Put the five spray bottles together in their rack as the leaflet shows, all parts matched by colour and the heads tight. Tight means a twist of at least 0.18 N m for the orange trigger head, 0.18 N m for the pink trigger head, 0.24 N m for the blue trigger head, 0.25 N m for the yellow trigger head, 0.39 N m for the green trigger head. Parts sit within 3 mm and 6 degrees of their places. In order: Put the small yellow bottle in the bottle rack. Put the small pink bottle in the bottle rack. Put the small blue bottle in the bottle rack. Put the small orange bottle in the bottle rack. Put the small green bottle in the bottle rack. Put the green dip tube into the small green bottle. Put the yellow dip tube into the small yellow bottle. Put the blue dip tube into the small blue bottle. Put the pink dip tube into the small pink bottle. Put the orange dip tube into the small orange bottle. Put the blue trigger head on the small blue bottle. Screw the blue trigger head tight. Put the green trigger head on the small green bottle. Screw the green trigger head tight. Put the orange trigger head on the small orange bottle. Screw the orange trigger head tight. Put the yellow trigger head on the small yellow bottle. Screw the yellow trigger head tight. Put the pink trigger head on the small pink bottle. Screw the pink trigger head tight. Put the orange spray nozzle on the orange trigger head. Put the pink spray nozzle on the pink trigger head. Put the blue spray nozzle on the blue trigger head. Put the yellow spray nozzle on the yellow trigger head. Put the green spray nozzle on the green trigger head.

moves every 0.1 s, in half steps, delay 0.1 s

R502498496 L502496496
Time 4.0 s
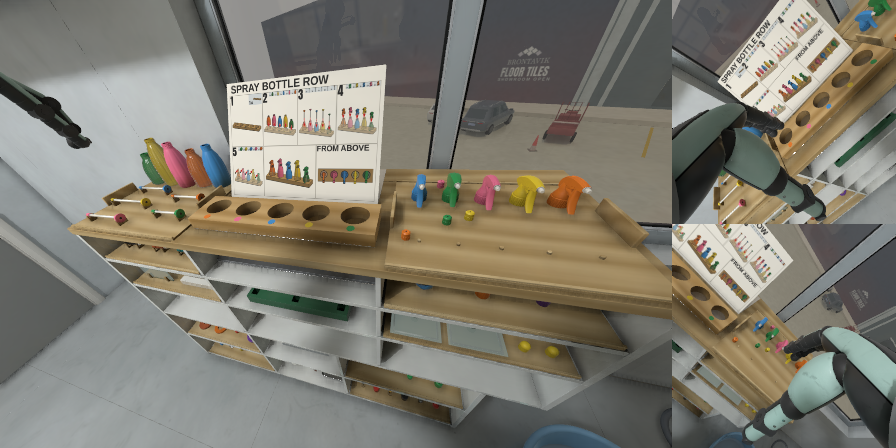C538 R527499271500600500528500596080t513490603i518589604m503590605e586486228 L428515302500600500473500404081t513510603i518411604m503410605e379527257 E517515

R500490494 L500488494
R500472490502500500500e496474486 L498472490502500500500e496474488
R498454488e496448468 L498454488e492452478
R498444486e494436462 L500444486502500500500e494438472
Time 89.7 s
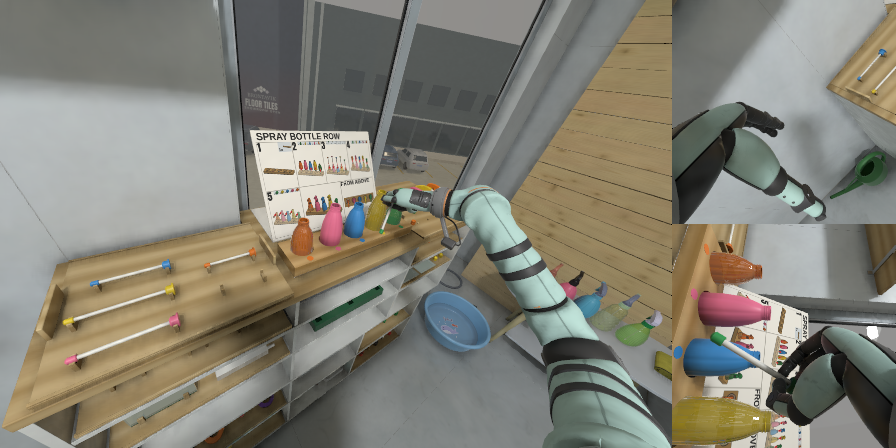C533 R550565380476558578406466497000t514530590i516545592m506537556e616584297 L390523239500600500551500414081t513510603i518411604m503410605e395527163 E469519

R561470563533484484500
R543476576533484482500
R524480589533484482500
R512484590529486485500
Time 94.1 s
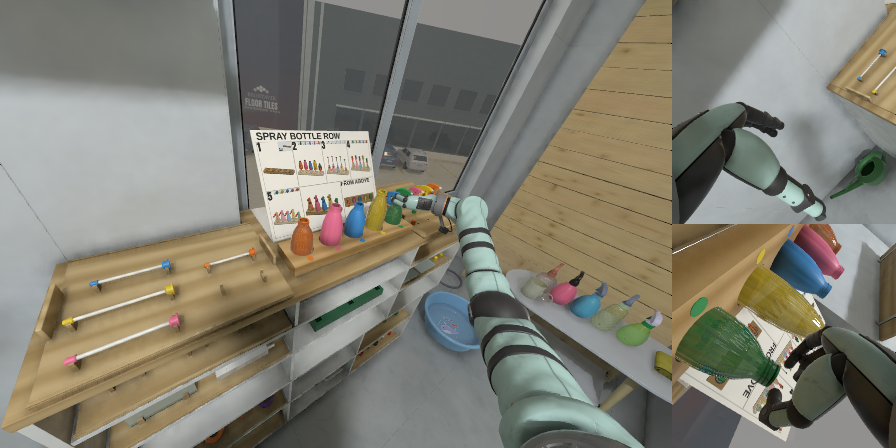C533 R565577415464522591407490465017t514519591i514560591m506536562e592584315 L390523239500600500551500414081t513510603i518411604m503410605e395527163 E469519

hold
hold
R500496496t500498500i500502500
R502488494
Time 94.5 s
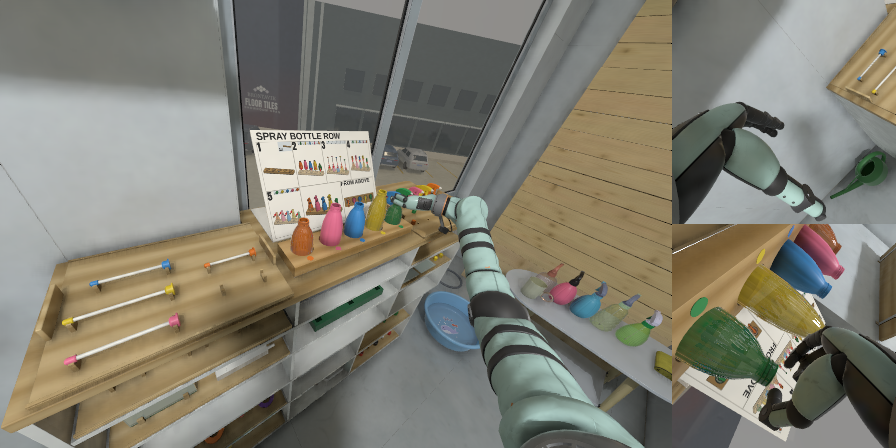C533 R565577415464522591407490465017t514519591i514560591m506537562e592584315 L390523239500600500551500414081t513510603i518411604m503410605e395527162 E469519

R501480486
R499476468496502502500
R494476448490506504500t500503500i500497500
R485486423484510509500t500505500i500495500
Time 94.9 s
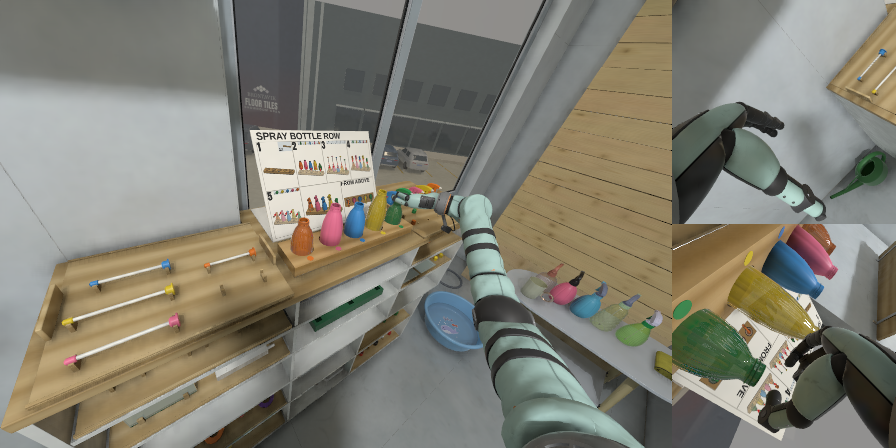C533 R565573410465524591406489467020t514517591i514562591m506537562e598588310 L390523239500600500551500414081t513510603i518411604m503410605e395527162 E469519

R476498405478512511500t500504500i500497500
R464502402476510511500t500502499
R450502408477510513500t500499500i500499500
R432502421475512513500t500498500
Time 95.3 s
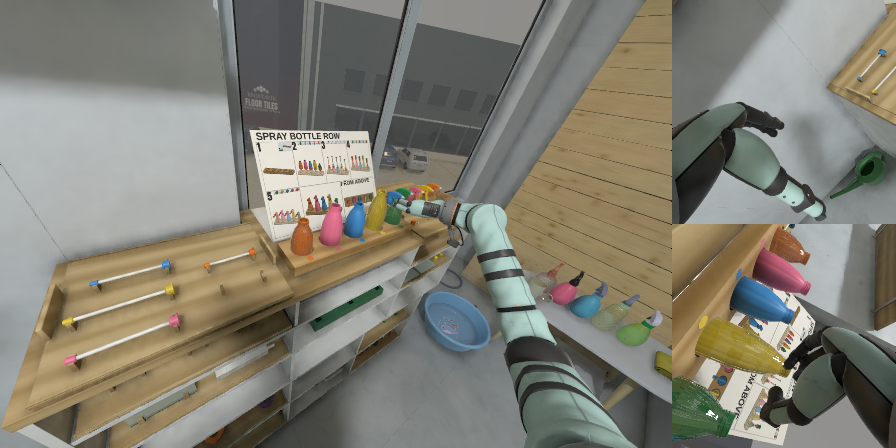C533 R560573390472536589405478479014t514521590i514558591m506537562e611595295 L390523239500600500551500414081t513510603i518411604m503410605e395527163 E469519

R417500432475512513500t500501499i500496499m500500499
R409498438475512513500t500500499i500499500m499500500
R409498440474512511500t500503499i500498499m500500499e506478508
R407496440474512511500t500501501i500501501m500500501e491486522
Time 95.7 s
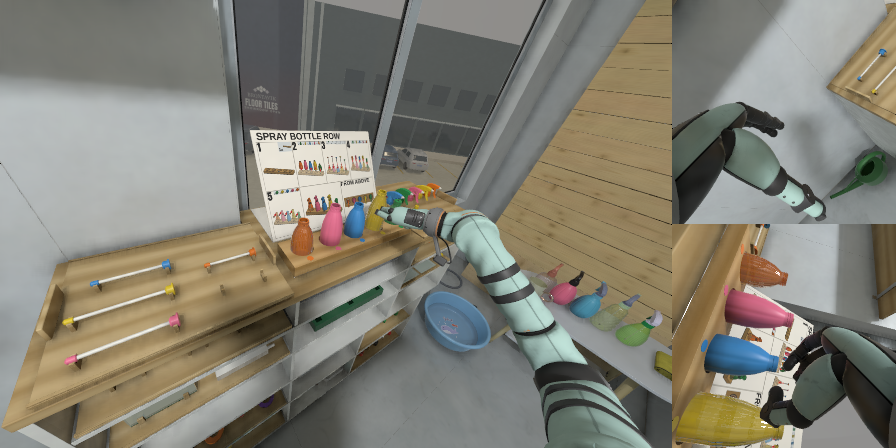C533 R542574374477551583406467494013t514521590i514556591m505537561e616591292 L390523239500600500551500414081t513510603i518411604m503410605e395527163 E469519

R407496440475512513500e478494535
R407498440475512513500e466500544
R409496440475512513500e454502550
R409494440475514513500e442500557
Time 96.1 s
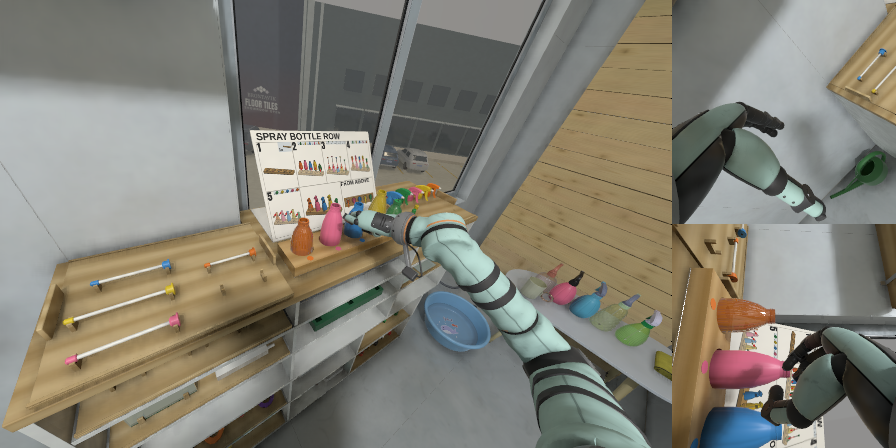C533 R522575360480565573409460511012t514522591i514557592m505537562e608591301 L390523239500600500551500414081t513510603i518411604m503410605e395527163 E469519

R409494442475514513500e431498561
R409494442475512513500e419498562
R409494440475512513500e407498560
R411494440475512513500e396498557
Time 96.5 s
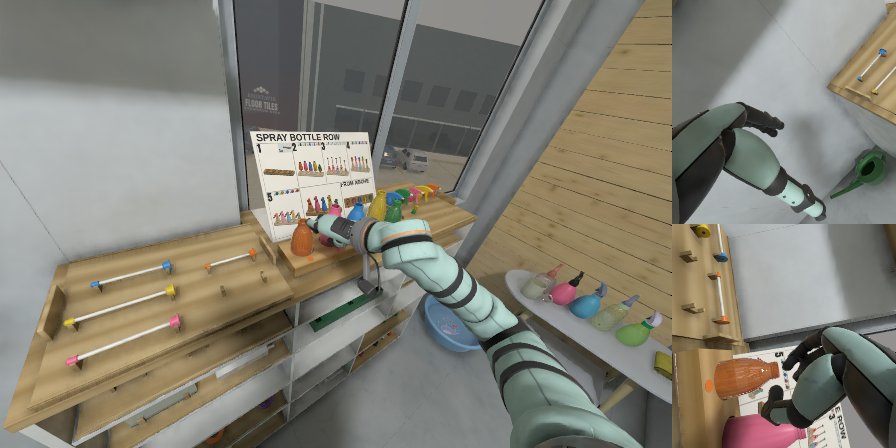C533 R502575346482577561415457529012t514522591i514557592m505537562e589591314 L390523239500600500551500414081t513510603i518411604m503410605e395527163 E469519

R411494442475512513500e388498547
R409496442474512511500e379498535
R411494442474514511500e377498523
R411496442475514513500
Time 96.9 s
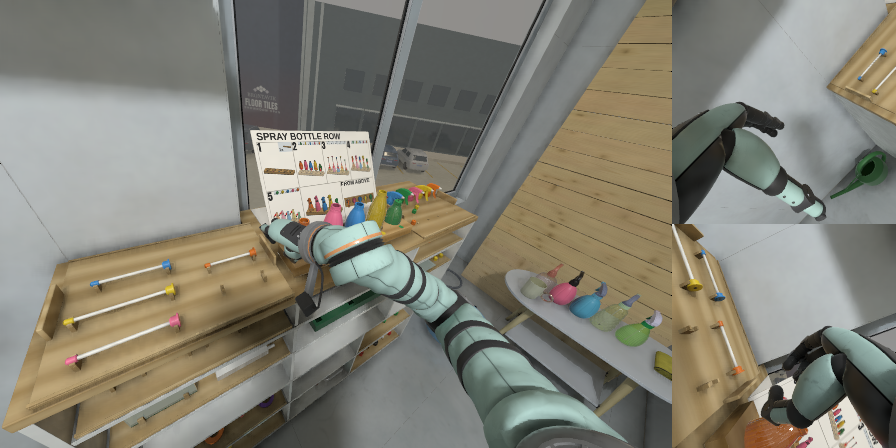C533 R482575332481586547422458546012t514522591i514557592m505537562e563590321 L390523239500600500551500414081t513510603i518411604m503410605e395527163 E469519

R411498446475512513500
R414510460475512513500
R415524478475514513500
R418540498475514513500
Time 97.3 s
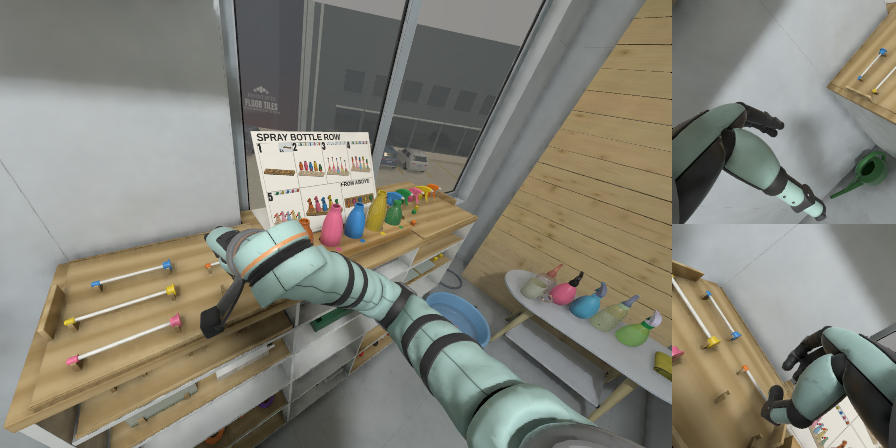C533 R465577321478592533429462560012t514522591i514557592m505537562e545590319 L390523239500600500551500414081t513510603i518411604m503410605e396527163 E469519

R421552514477512513500
R423558521477512513500
R429556521479512513500
R447542518484510511500
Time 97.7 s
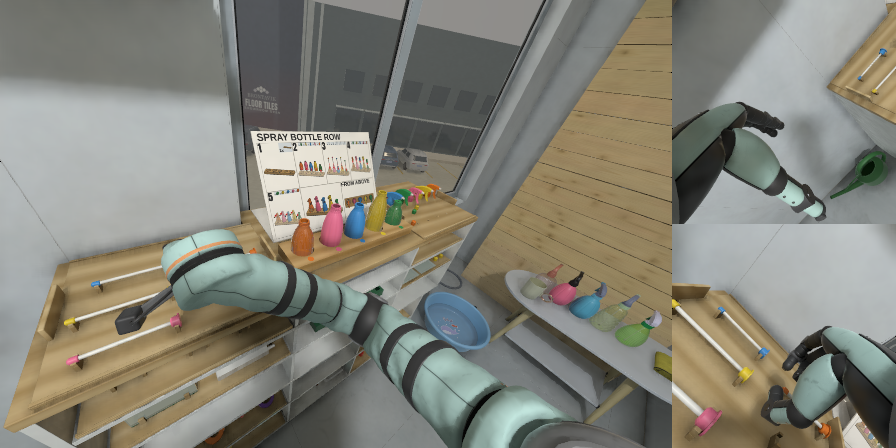C533 R444589321473595516440471575012t514522591i514557592m505537562e530594312 L390523239500600500551500414081t513510603i518411604m503410605e396527163 E469519

R467528514488506509500
R486512507
hold
hold
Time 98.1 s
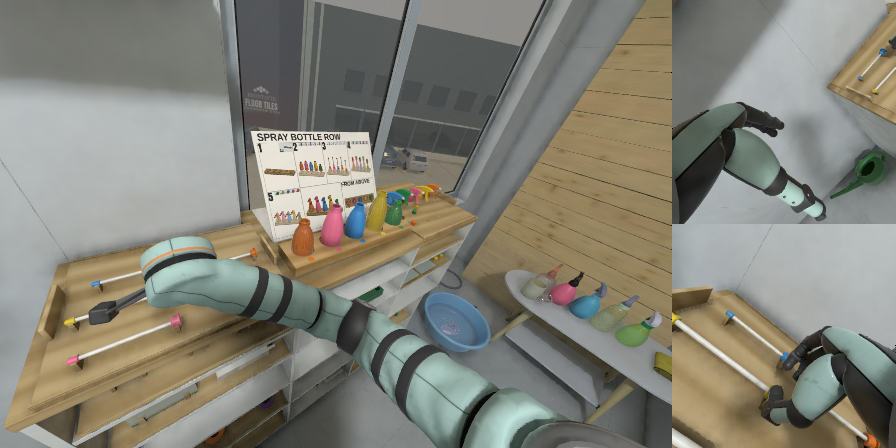C533 R436595323470595510444474579012t514522591i514557592m505537562e528594311 L391523239500600500551500414081t513510603i518411604m503410605e396527163 E469519

R504498502
hold
R500506500498500502500
R498516500498498504500t501502500i500498500
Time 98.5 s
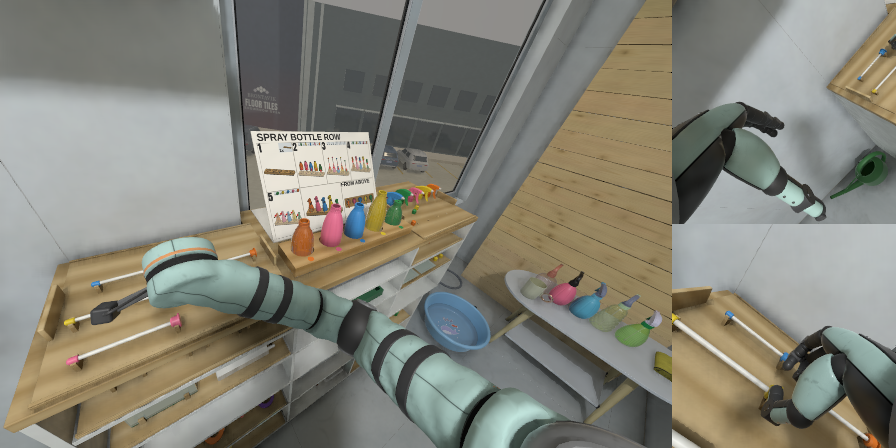C533 R436595323470595510444474579012t514522591i514557592m505537562e529595311 L390523239500600500551500414081t513510603i518411604m503410605e396527163 E469519

R496526500498496504500t500502499i500497499m500500499
R494530500496494504500t500502500i500499500m499500500
R494524500t500502499i500498499m500500499
R496514500t500501500i500501500m500500501
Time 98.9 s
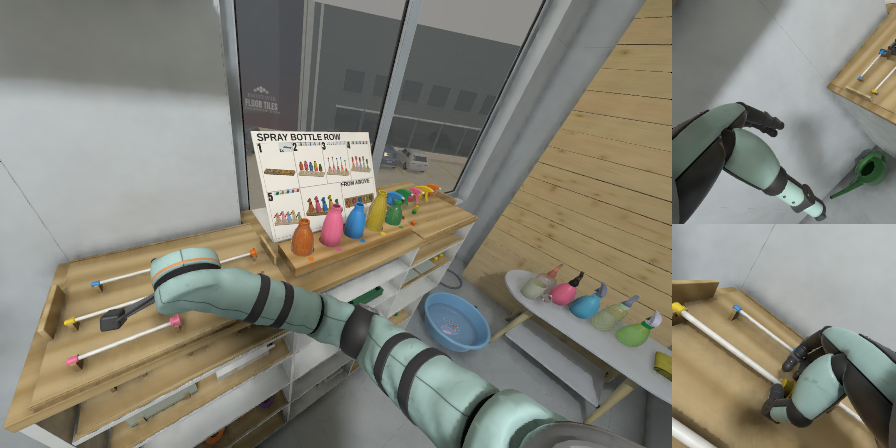C533 R434602323467594506442475578009t514524590i515555592m505537562e531597310 L390523239500600500551500414081t513510603i518411604m503410605e396527163 E469519

R500506500500500502500i500501500
Rt500499500i500501500
Rt500499500
Rt500502500i500497500
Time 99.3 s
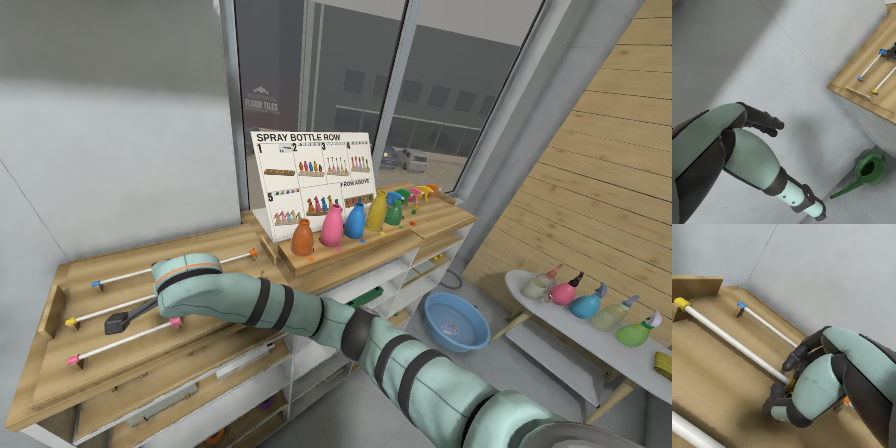C533 R434603324466594507442474578009t514525590i515555591m505537561e531598310 L390523239500600500551500414081t513510603i518411604m503410605e395527163 E469519

Rt500504500i500495500
hold
Ri501495500
Rt501502500i501495500
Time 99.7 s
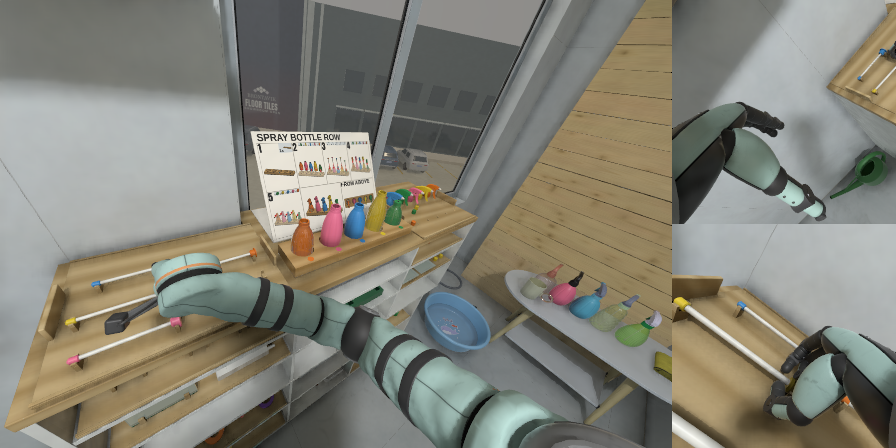C533 R434603324466594507442474578004t514527590i515551592m505537561e531598310 L390523239500600500551500414081t513510603i518411604m503410605e395527163 E469519

Ri500495500
Rt500502500i500495500
Rt500503500i500497500
Rt500504500i500501500
